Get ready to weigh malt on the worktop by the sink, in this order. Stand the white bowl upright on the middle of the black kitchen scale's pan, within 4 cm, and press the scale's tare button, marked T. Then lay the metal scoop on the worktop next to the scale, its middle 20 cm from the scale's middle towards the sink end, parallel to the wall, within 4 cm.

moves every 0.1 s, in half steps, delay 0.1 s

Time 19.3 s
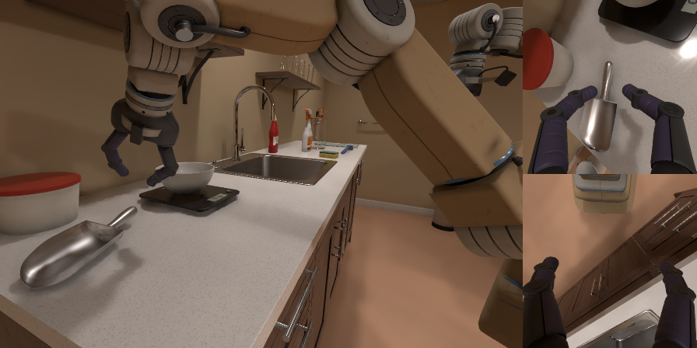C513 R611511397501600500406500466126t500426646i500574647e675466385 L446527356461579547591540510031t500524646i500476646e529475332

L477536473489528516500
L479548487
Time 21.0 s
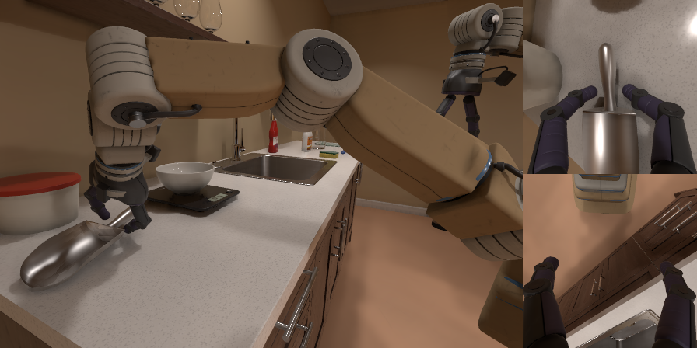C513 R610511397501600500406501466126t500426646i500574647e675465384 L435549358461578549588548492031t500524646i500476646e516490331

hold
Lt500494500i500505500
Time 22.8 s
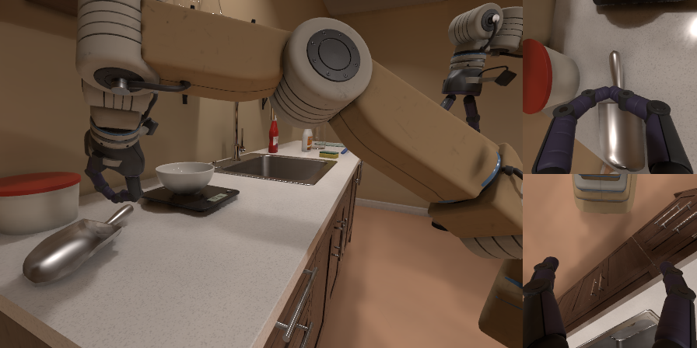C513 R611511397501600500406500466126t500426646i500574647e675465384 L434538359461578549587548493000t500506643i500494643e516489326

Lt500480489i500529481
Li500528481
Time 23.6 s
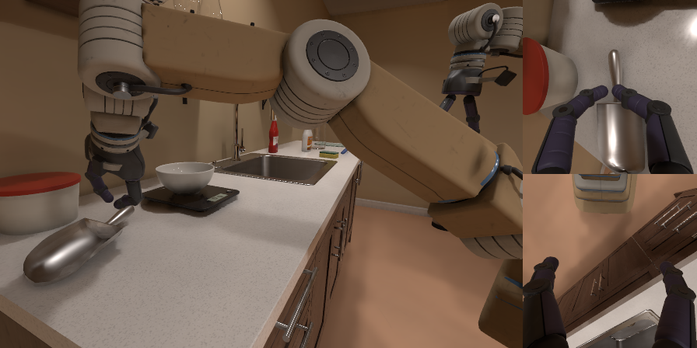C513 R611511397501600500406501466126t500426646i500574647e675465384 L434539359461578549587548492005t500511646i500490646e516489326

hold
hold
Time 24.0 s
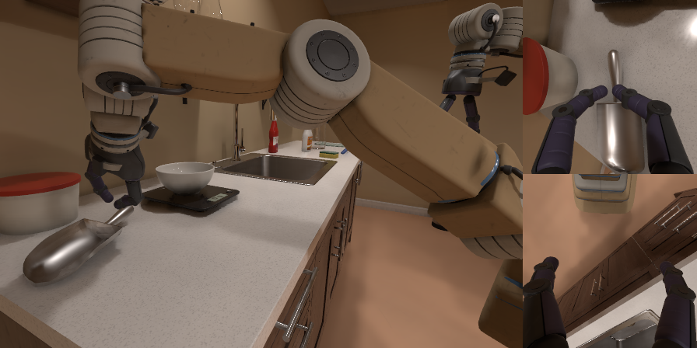C513 R611511397501600500406501466126t500426646i500574647e675465384 L434539359461578549587548492005t500511646i500490647e516489326

L511512491500492500500t500513500i500487500
L508522494500492500500
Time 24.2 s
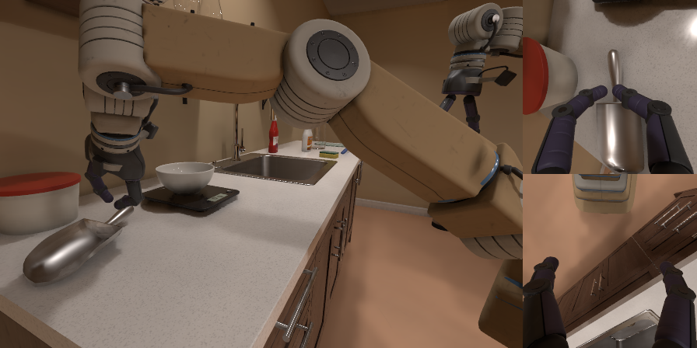C513 R610511397501600500406501466126t500426646i500574647e675465384 L435540358461578548588548493008t500513646i500488647e517489327

L502530499500494500500
L495532509
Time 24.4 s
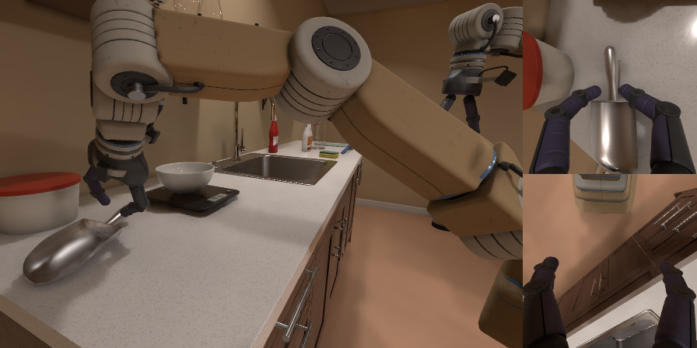C513 R611511397501600500406500466126t500426646i500574647e675465384 L435542358459578547588548496026t500522646i500479647e518488331

L491528515
L490522513
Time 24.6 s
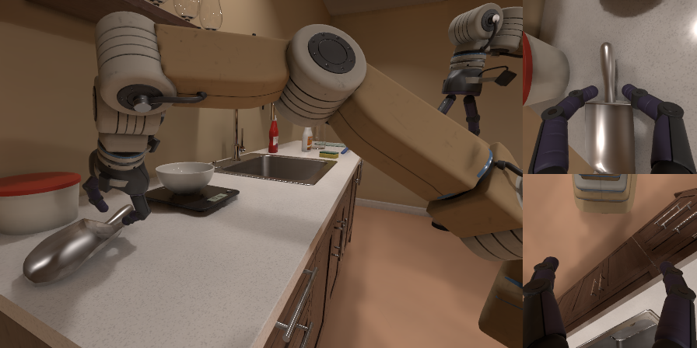C513 R611511397501600500406501466126t500426646i500574647e675465384 L434546359459578547588548497030t500524646i500477647e517489333

L493516509
L500506504
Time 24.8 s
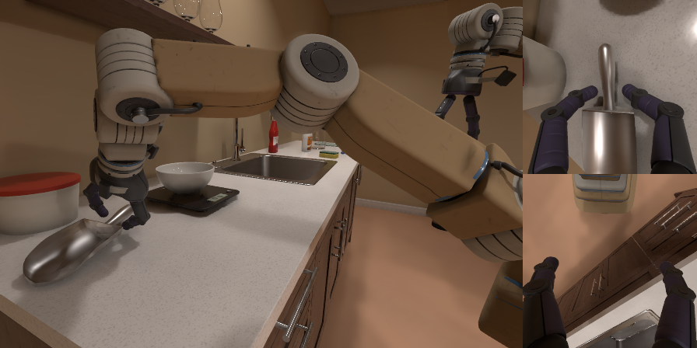C513 R610511397501600500406501466126t500426646i500574647e675465384 L433549360459578547588548497031t500524646i500477647e516491333

L503500501
hold
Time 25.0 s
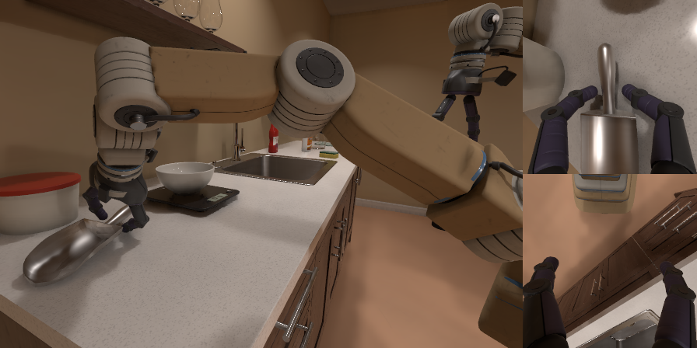C513 R610511397501600500406501466126t500426646i500574647e675465384 L432550361459578547588548497030t500523646i500477647e515492333

Lt500494500i500506500
Lt500488500i500512500
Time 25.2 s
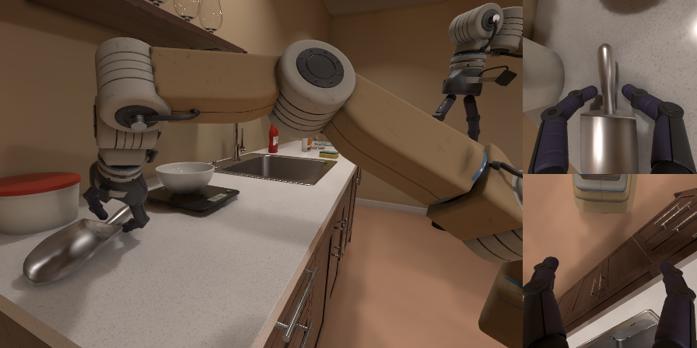C513 R611511397501600500406500466126t500426646i500574647e675465384 L432550361459578547588548497030t500523646i500477647e515492333

Lt500491500i500509500
Lt500492497i500512496
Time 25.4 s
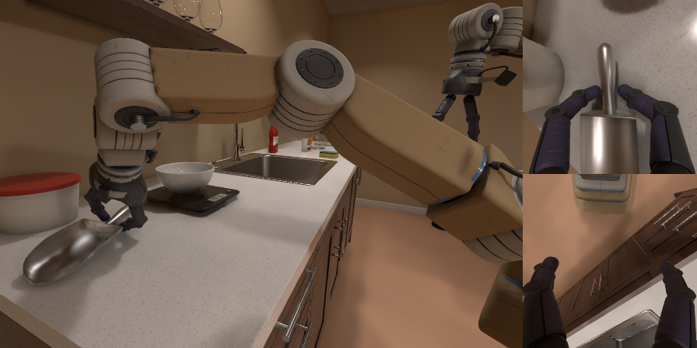C513 R610511397501600500406501466126t500426646i500574647e675465384 L432550361459578547588548497016t500516646i500483647e515492333

Lt500483492i500525488
Lt500474485i500537477
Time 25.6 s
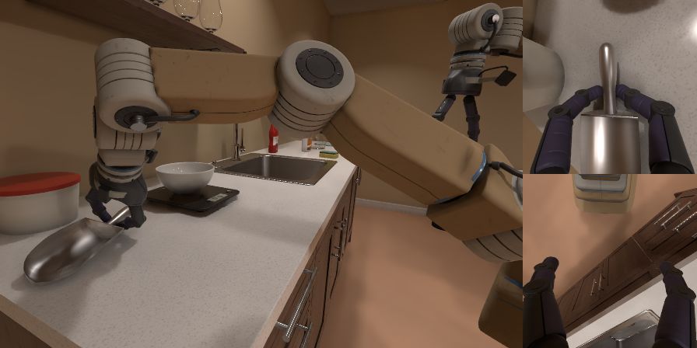C513 R611511397501600500406501466126t500426646i500574647e675465384 L432550361459578547588548497013t500514646i500485646e515492333

L504494500t500473485i500538476
L504482500t500473485i500538476
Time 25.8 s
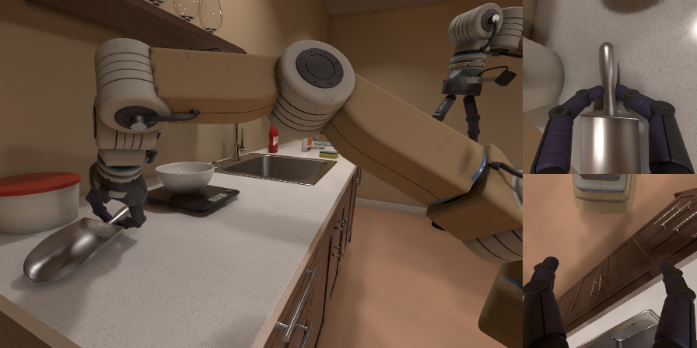C513 R611511397501600500406501466126t500426646i500574647e675465384 L432550361459578547588548497010t500513645i500487645e515492333

L504466500i500538476
L504452498
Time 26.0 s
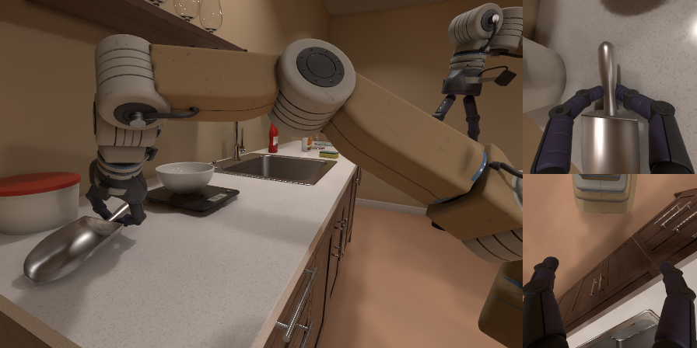C513 R610511397501600500406501466126t500426646i500574647e675465384 L432548361459578547588548497009t500512645i500487645e515492333

L504446498
L504452498
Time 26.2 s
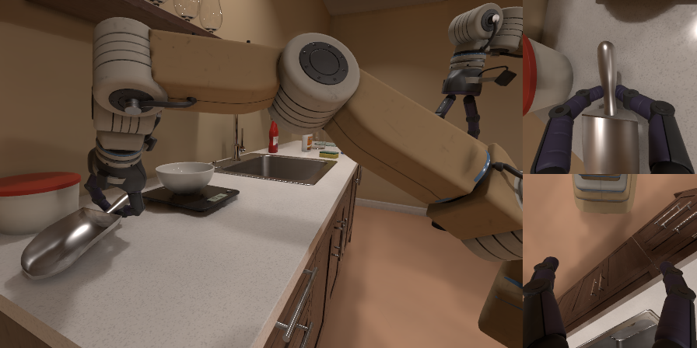C513 R611511397501600500406501466126t500426646i500574647e675465384 L432543361459578547588548497009t500512645i500487645e516491331

L504464498
L504480498
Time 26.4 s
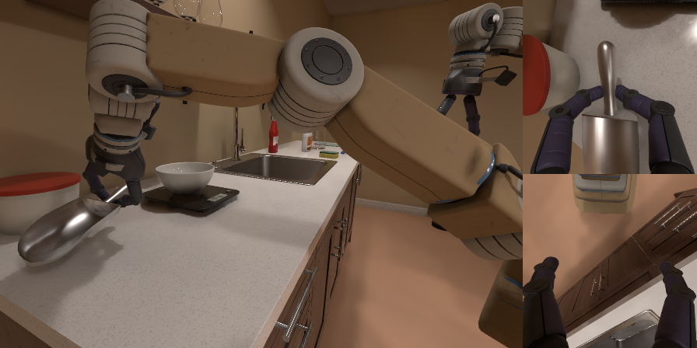C513 R611511397501600500406500466126t500426646i500574647e675465384 L432539361459578547588548497009t500512645i500487645e516491328

hold
L506496499
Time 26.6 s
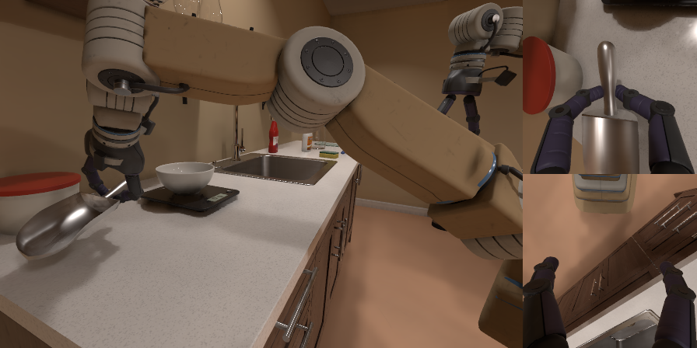C513 R611511397501600500406500466126t500426646i500574647e675465384 L432538361459578547588548497009t500512645i500487645e515491327

hold
hold
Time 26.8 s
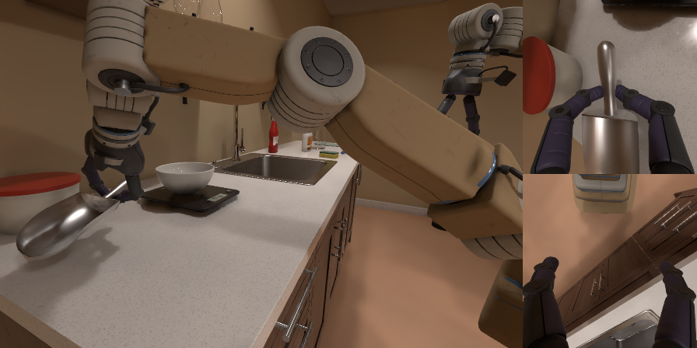C513 R610511397501600500406501466126t500426646i500574647e675465384 L432538361459578547588548497009t500512645i500487645e515491327

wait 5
L516486506
L528474519501502502500
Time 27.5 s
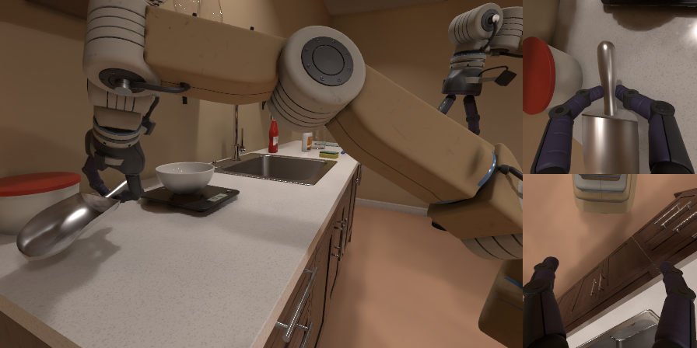C513 R611511397501600500406501466126t500426646i500574647e675465384 L432538361459578547588548497009t500512645i500487645e515491327

L542460532499504503500
L552452541499506503500
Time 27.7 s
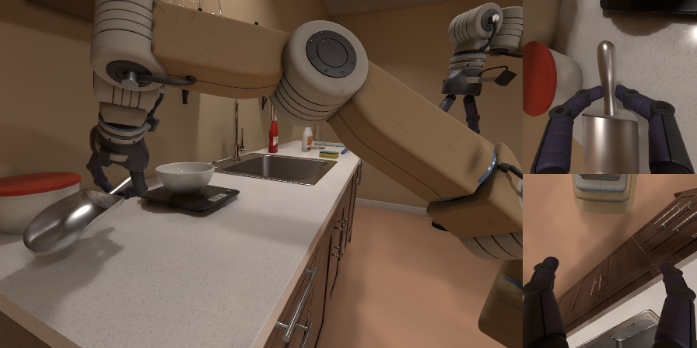C513 R610511397501600500406501466126t500426646i500574647e675465384 L434536363459578547588548497009t500512645i500487645e518488330

L566448552499506503500
L576450561501506502500e565448555
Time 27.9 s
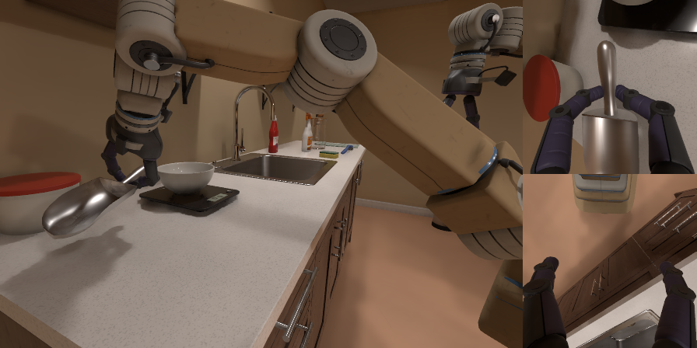C513 R611511397501600500406501466126t500426646i500574647e675465384 L439531367459578548587549495009t500512645i500487645e522483335

L581460567501508502500e573452553
L584472568499508503500e574466560
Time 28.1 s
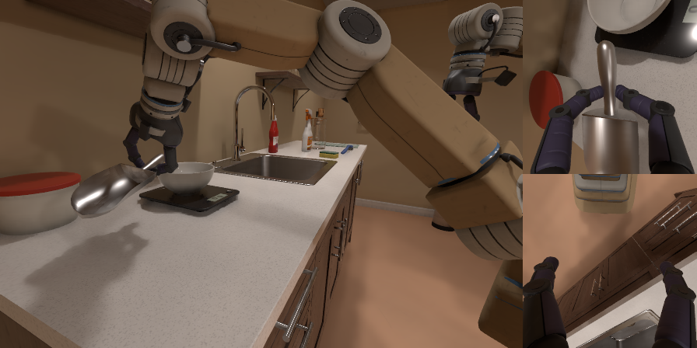C513 R611511397501600500406501466126t500426646i500574647e675465384 L446526374459577549586550494009t500512645i500487645e529477342

L585486570499508503500e572480567
L586494574499508503500e572490567
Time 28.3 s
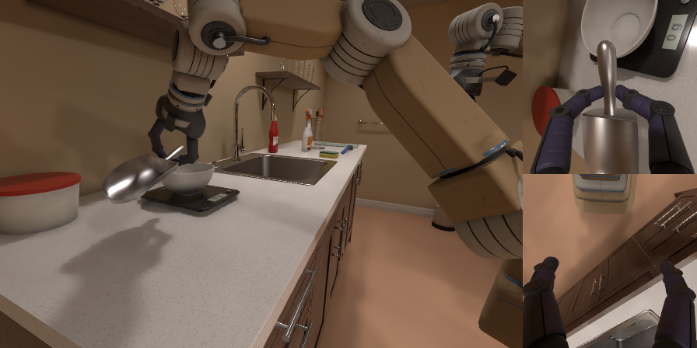C513 R611511397501600500406501466126t500426646i500574647e675465384 L455523381459576550585551491009t500512645i500487645e538473348

L585496577501508502500e573496562
L583498577501508502500e570502557
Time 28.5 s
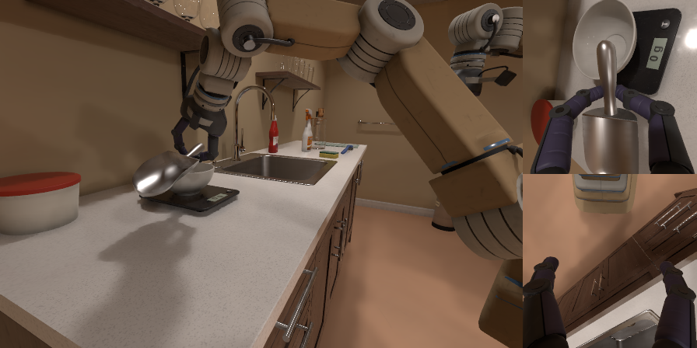C513 R611511397501600500406501466126t500426646i500574647e675465384 L464523389460576551585552489009t500512645i500487645e546471355

L575498579501508502500e563508549
L569500585500508504500e559514546
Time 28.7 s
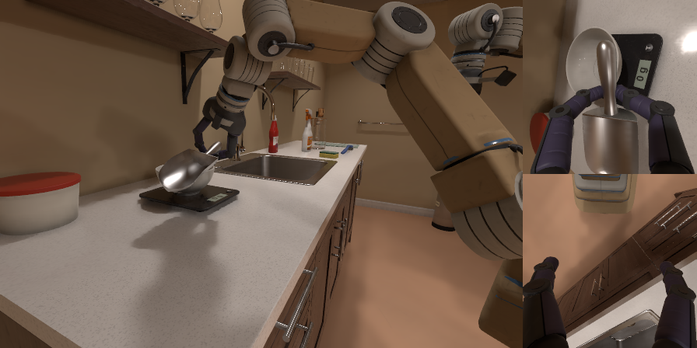C513 R611511397501600500406501466126t500426646i500574647e675465384 L472523398460575553584553487008t500512645i500487645e554471361

L561502591500506504500
L556502594501506502500
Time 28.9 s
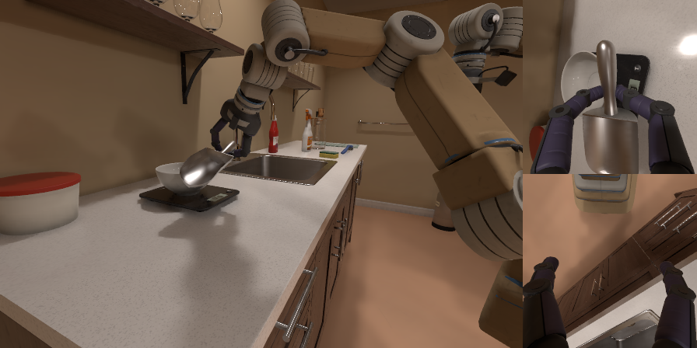C513 R611511397501600500406501466126t500426646i500574647e675465384 L479523407461575554582554485008t500512645i500487645e561472366

L551502598501508502500
L545504600502508504500
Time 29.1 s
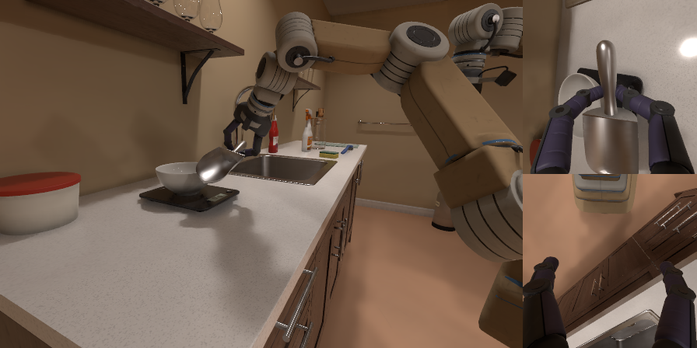C513 R611511398501600500406501466126t500426646i500574647e675465384 L485524417461574554582555483008t500512645i500487645e565475371

L542504602502508504500
L539504601502506504500
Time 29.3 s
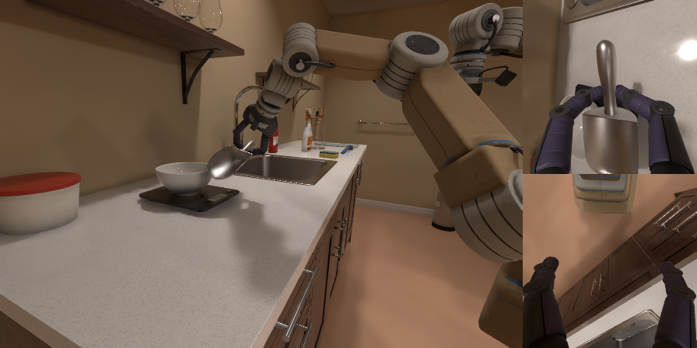C513 R611511397501600500406501466126t500426646i500574647e675465384 L490525428462574556581556481008t500512645i500487645e568477374

L539504601502506504500
L537506602502508506500
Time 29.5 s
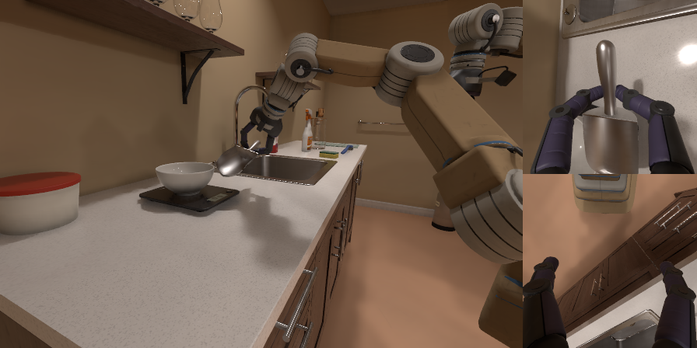C513 R611511397501600500406501466126t500426646i500574647e675465384 L494526439463574557580557479008t500512645i500487645e569480377

L526512596502508506500
L514522588502506504500
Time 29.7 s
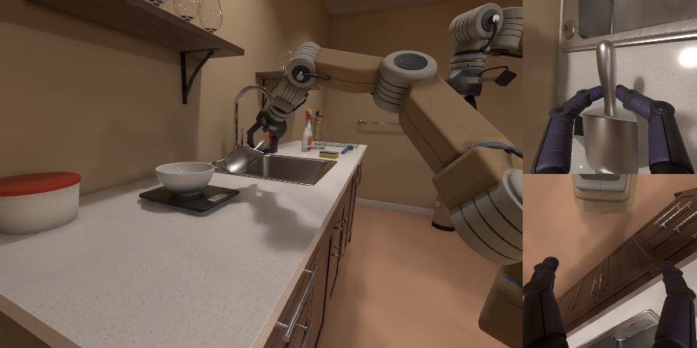C513 R611511397501600500406501466126t500426646i500574647e675465384 L497527450463573558578558477008t500512645i500487645e568484379

L492534567502504504500
L470544548
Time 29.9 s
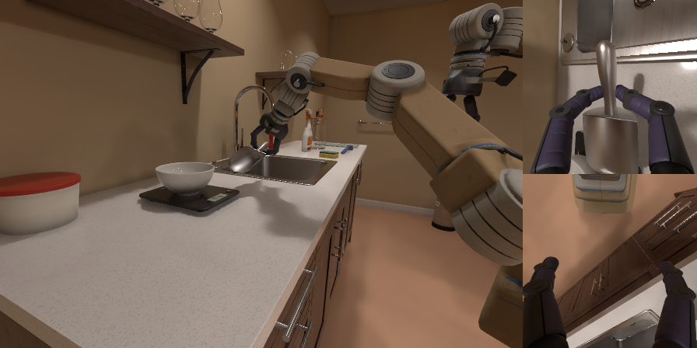C513 R611511397501600500406500466126t500426646i500574647e675465384 L499529460464573558577558475008t500512645i500487645e564488382

L456548530
L452550521
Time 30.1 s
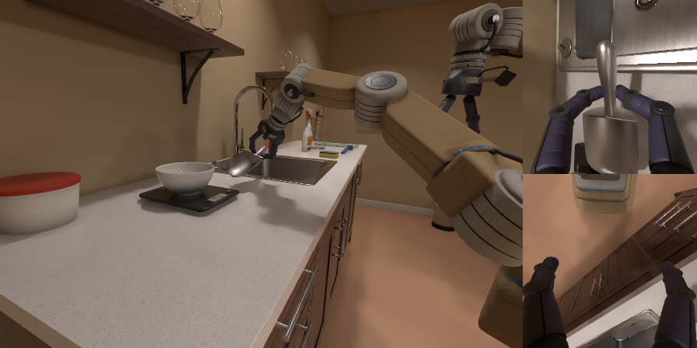C513 R611511397501600500406500466126t500426646i500574647e675465384 L496535466464572559577559475008t500512645i500487645e558492383

L454546515
L463538510
